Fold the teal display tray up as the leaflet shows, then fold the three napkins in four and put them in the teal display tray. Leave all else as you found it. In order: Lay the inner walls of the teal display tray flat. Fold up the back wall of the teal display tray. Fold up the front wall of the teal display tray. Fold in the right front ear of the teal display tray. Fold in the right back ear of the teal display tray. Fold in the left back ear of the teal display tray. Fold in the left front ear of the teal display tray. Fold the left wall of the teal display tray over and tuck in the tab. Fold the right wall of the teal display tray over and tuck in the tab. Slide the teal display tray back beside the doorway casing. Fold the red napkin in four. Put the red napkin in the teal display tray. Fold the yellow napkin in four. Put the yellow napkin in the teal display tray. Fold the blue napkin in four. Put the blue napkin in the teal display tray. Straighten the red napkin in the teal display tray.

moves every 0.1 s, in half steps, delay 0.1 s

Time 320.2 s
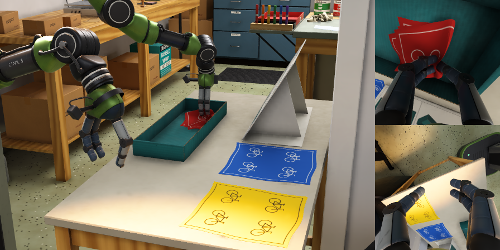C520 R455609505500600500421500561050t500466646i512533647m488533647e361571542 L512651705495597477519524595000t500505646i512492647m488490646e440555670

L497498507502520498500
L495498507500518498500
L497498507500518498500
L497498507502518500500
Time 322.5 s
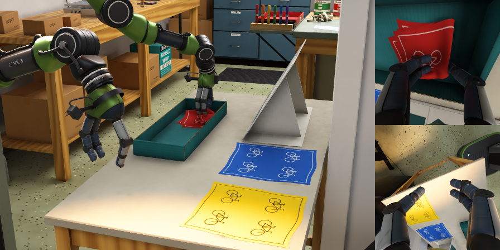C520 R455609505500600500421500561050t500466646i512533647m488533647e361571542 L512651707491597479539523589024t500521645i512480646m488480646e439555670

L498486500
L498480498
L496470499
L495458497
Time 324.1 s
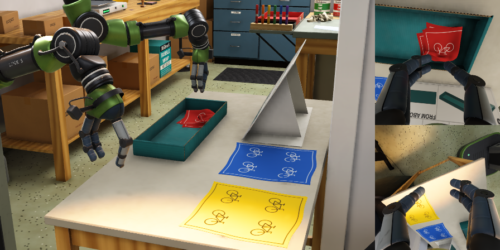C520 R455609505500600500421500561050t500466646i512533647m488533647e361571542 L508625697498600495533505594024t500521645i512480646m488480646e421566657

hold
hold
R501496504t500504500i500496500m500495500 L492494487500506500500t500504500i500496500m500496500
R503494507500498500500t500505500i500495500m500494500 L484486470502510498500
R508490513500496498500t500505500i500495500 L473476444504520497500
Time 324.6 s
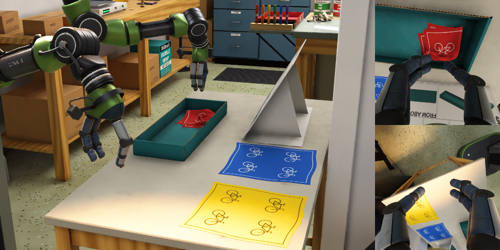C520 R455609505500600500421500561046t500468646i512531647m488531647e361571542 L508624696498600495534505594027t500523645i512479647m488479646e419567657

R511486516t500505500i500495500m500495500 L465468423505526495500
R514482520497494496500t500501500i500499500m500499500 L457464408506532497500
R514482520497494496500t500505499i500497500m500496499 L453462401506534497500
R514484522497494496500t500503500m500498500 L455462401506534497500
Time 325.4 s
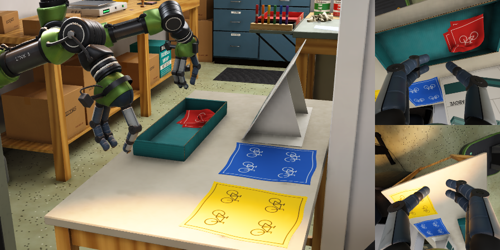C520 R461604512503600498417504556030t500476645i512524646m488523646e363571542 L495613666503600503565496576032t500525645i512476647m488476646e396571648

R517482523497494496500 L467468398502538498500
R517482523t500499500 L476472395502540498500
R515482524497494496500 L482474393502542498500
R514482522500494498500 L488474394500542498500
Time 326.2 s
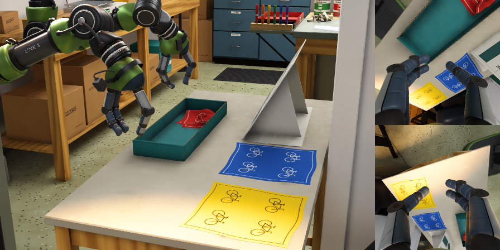C520 R467598519507600496414508550032t500475645i512524646m488524646e367570542 L489603630508600503593491537032t500525645i512476647m488476646e389571649

R517484523500494498500 L489472396500544498500
R517484523499494496500 L493474396500544498500
R517484523499494496500 L497472395500542498500
R517482523497494496500 L503472396499540496500
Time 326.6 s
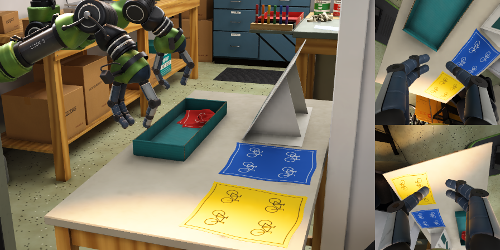C520 R470596523509600496412510547032t500475645i512524646m488524646e369570543 L488598612510599502599490511032t500525645i512476647m488476646e393571648

R516482521 L509474397497538496500
R517484523498494498500 L517476397497538496500
R517484523499494496500 L521476396498538498500
R517482523499494496500 L524474398498538498500
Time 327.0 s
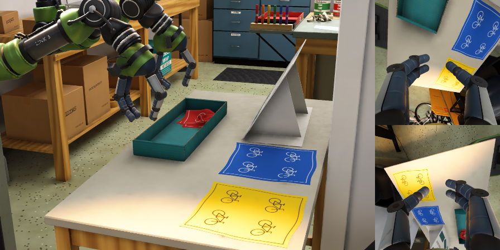C520 R473593527510599495411511545032t500475645i512524646m488524646e371570543 L489594596512599499599488491032t500525645i512476647m488476646e398571644

R516482521499496496500 L525472404497536496500
R513484518500496498500 L520476421497530496500
R508488513 L513482441497522496500
R504492509500498498500 L506490466
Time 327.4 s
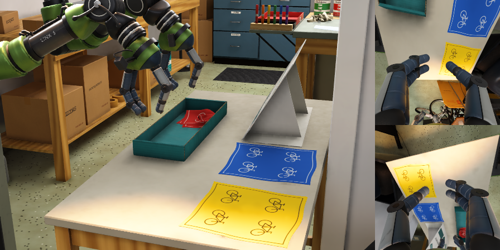C520 R476590530512599495410513542032t500475645i512524646m488524646e374569544 L495590578513599496594487469032t500525645i512476647m488476646e408569635

hold
L497498496500502500500
hold
hold
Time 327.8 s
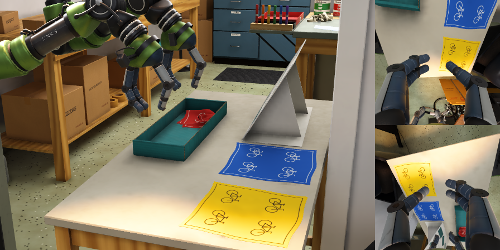C520 R477589531513599494410514541032t500475645i512524646m488524646e374569544 L495589575513599495593486465032t500525645i512476647m488476646e409568634

hold
hold
R498498498 L498498502
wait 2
L498500502
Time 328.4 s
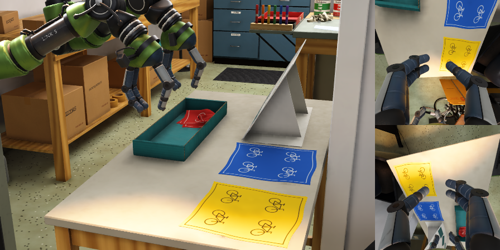C520 R477589531513599494410514541032t500475645i512524646m488524646e374569544 L495589575513599495593486465032t500525645i512476647m488476646e409568634

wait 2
R498502500 L498502500
R498510500e502510500 L498510500e502510500
R498524500e504524499 L498522500e502524500
R498538500e504540499 L498536500e502540498
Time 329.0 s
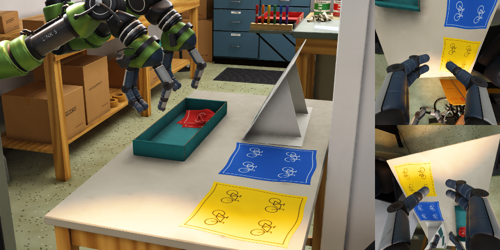C520 R477590531513599494410514541032t500475645i512524646m488524646e373569544 L495590575513599495593486465032t500525645i512476647m488476646e409569634

R498552500e502548500 L498550500e500548500
R498562500e498552500 L498562500e498552502
R498560500e498552500 L498560502e498552502
R496556503e500552500 L496556503e500552500
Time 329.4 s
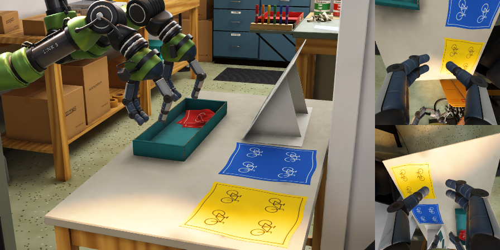C520 R477600531513599495410514541032t500475645i512524646m488524646e373579544 L495600575513599495593486465032t500525645i512476647m488476646e409578635

R498550502e502552500 L496550503e502552500
R498550502e502552500 L498552500e502552500
R498550500e504552499 L498552500e502552498
R498552500e502552500 L498552500e502552498
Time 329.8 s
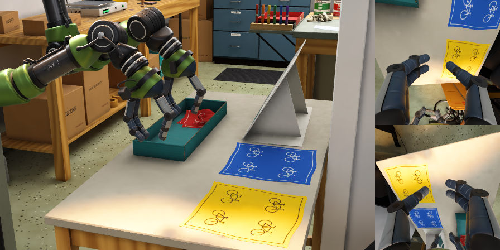C520 R477608531513599494410514541032t500475645i512524646m488524646e373586544 L495608575513599495593486465032t500525645i512476647m488476646e408585635

R498552500e502552500 L498550500e502552500
R498550500e502552500 L498550500e502552500
R498548500e504552499 L498548500e502552498
R498548500e504552499 L498550500e502552498
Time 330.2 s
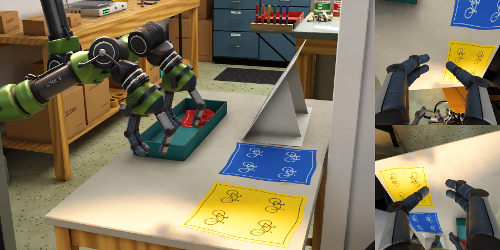C520 R477618531513599494410514541032t500475645i512524646m488524646e373597544 L495618575513599495593486465032t500525645i512476647m488476646e408597635

R498550500e504552499 L498550500e502552500
R498552500e502552500 L498552500e502552500
R498550500e504552499 L498548500e502552498
R498540500e506552501 L498540502e504552497
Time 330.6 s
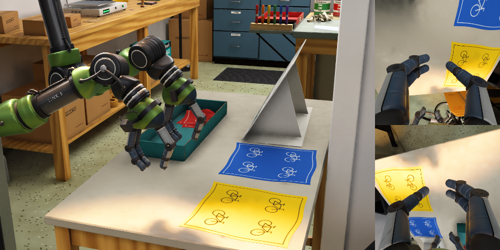C520 R477626531513599494410514541032t500475645i512524646m488524646e373604544 L495626575513599495593486465032t500525645i512476647m488476646e408603635

R498528502e508542501 L498528502e506542497
hold
hold
hold
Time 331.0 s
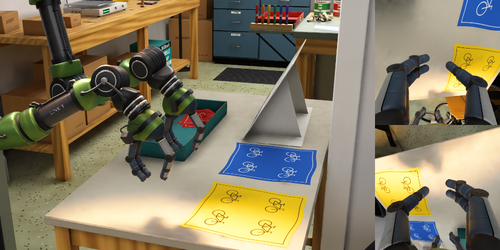C520 R477632531513599495410514541032t500475645i512524646m488524646e374612544 L495632575513599495593486465032t500525645i512476647m488476646e409611634

hold
L500500500
R506502497 L507502497
R517504491500500502500 L517504491
R534508486500498502500 L532508484500500502500
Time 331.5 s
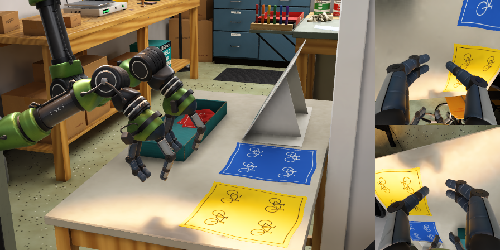C520 R477632531513599494410514541032t500475645i512524646m488524646e375612544 L496632575513599495593486465032t500525645i512476647m488476646e410611634

R549510479501498504500 L547510477501500504500
R557514477501498504500 L556512475501502504500
R560514475 L560512473501502504500
R561514476502498502500 L560514473503502504500
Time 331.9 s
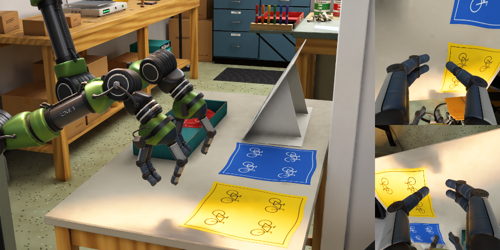C520 R486634527510599495409511540032t500475645i512524646m488524646e384609542 L504634571511599496593488464032t500525645i512476647m488476646e418608629

R559512477503498504500 L560512471
R558510475 L560514473500502502500
R558512475501498504500 L560514473500502502500
R558512475 L558514475501502504500
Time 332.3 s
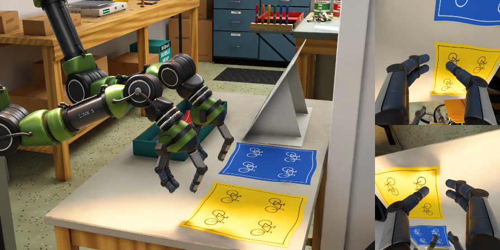C520 R495636524508600497409509540032t500475645i512524646m488524646e391606541 L513636567509600497593491464032t500525645i512476647m488476646e424604624

R560512473500498502500 L558512473
R560512473502498502500 L558512473501502504500
R560514473503498504500 L558514473
R556518475503498504500 L556520473503502504500
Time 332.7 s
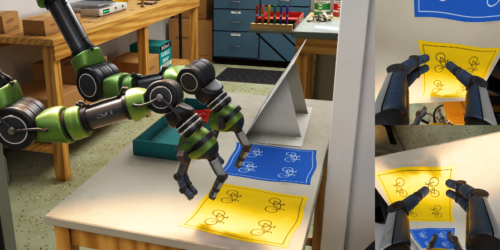C520 R507639519506600498408506539032t500475645i512524646m488524646e404599538 L525639562506600498592494462032t500525645i512476647m488476646e436596618

R554526476503500506500 L552528476503500504500
R551534478503500506500 L549536477503500506500
R547540481503500506500 L545542479501500508500
R540546484503500506500 L539546482501500508500
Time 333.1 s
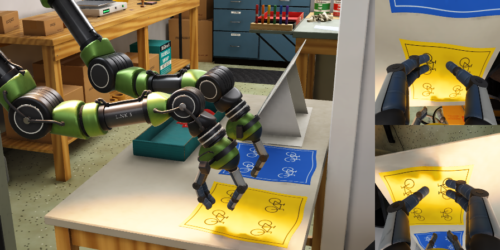C520 R517644515502600499408502538032t500475645i512524646m488524646e415591535 L535645557502600500592498462032t500525645i512476647m488476646e446587612

R532550486501500506500 L532548488501500506500
R519544490 L519544494
R507534497 L506534501
R498520500
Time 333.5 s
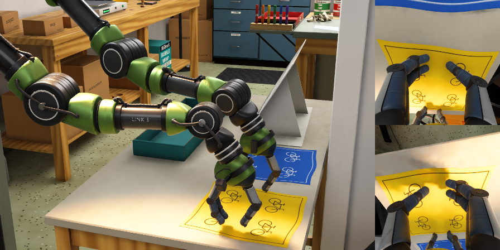C520 R522652512498600500408498538032t500475645i512524646m488524646e421585533 L540652555498600501592502462032t500525645i512476647m488476646e453578608

L494506503
hold
hold
L496502503
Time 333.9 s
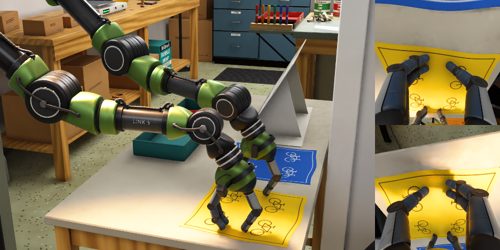C520 R522655512499600500408499538032t500475645i512524646m488524646e422585533 L540654555499600500592501462031t500525645i512477646m488476646e454578608

Rt500503500i500496500m500496500 Lt500496500i500503500m500504500
Rt500504500 L496502503502500502500i500504500
R498502500502500502500i500496500m500495500 Lt500496500m500504500
Rt500504500i500496500m500495500 Lt500496500i500504500m500504500
R498502500t500504500i500496500m500495500 L494504503500500502500t500496500i500504500m500504500
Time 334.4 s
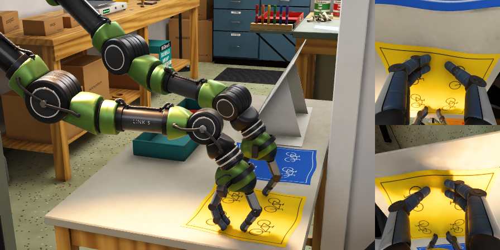C520 R522655512499600500408499538026t500478645i512521646m488520646e422584533 L541654555499600501592501462025t500522645i512480646m488480646e454577607

Ri500496500m500495500 Lt500496500i500504500m500504500
Rt500503501i500496500m500495500 Lt500496500i500504500m500504500
Rt500503501i500496500m500495500 Lt500496500i500504500m500504500
Rt500504500i500496500m500495500 Lt500496500i500504500m500504500
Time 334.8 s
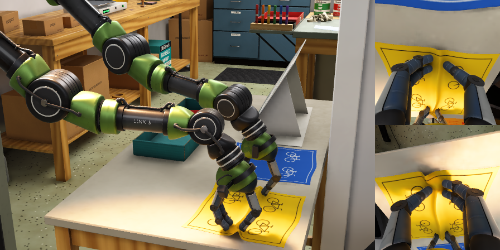C520 R523655512499600501408498538017t500482645i512516646m488515646e423584533 L541654555499600501592501462018t500519645i512484646m488484646e455576607

Rt500505500i500496500m500495500 Lt500496500i500504500m500504500
Rt500505500i500496500m500495500 Lt500496500i500504500m500505500
Ri500495500m500495500 Lt500496500i500504500
Rt500504500i500495500m500495500 Lt500496500i500504500m500505500
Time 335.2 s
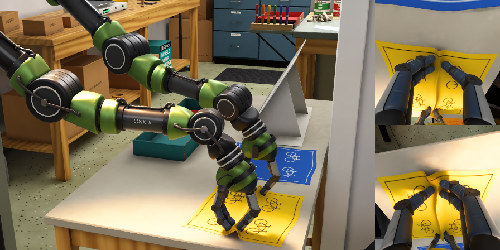C520 R523654512499600501408498538005t500487645i512511646m488509647e423584533 L541654555499600501592501462009t500515645i512489646m488489646e455576607

Rt500504500i500495500m500495500 Lt500496500i500504500m500505500
Rt500504500i500495500m500495500 Lt500496500i500504500m500505500
Rt500504500i500495500m500495500 Lt500496500i500504500m500505500
Rt500499500i500494500 Lt500496500i500504500m500505500
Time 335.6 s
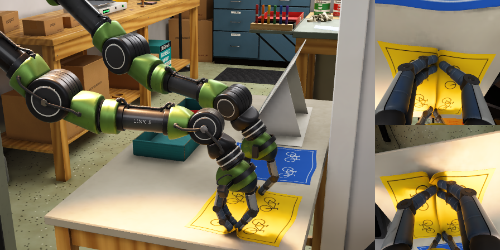C520 R523654512499600501408498538000t500490646i512507647m488504647e423584533 L541654555499600501592502462000t500511645i512493646m488494647e455576607

Rt500500499i500493499 Lt500495500i500505500m500505500
Rt500504498i500496498m500496498 Lt500495500i500505500
Rt500509497i500495497m500495497 Lt500498499i500501499m500502499
Lt500494498i500504498m500505498
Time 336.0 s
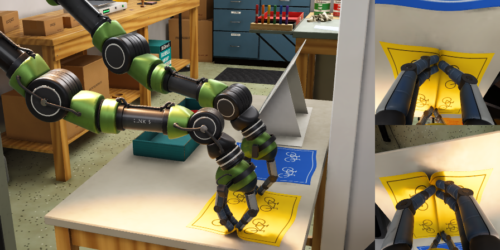C520 R522654512498600501408498538000t500488646i512505647m488502647e423584533 L541654555499600501592501462000t500510646i512495647m488496648e455576607

Lt500492496i500506497m500507497
Lt500492497
hold
hold
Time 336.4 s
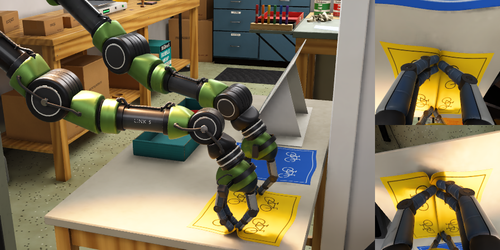C520 R523654512499600501408498538000t500490646i512506647m488503647e423584533 L541654555499600501592502462000t500510646i512495647m488497647e455576607

R496498501 L494500503
R496490501 L494494503
R496480501 L494482503
R498468500 L496470503
R498460502498500498500 L496460503500500498500
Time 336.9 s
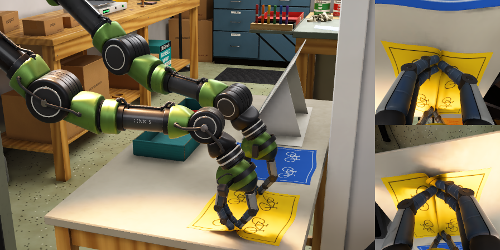C520 R523653512498600501408498538000t500491645i512504646m488503647e422584533 L540654555498600501592502462000t500509646i512495647m488497647e454577608

R496458503 L496458501
R496460503 L496460501
R498460502500500498500 L496460499500500498500
R500462502 L498460498
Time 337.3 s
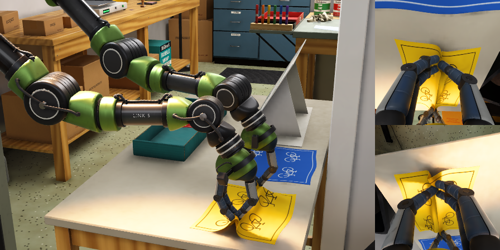C520 R523646513499600500408499538000t500491645i512504646m488503647e421586533 L540647555499600501592501462000t500509646i512496647m488497647e452580609

R500460502 L496460499
R498460502 L496460501
R498458502 L496460503
R496458503 L496460503
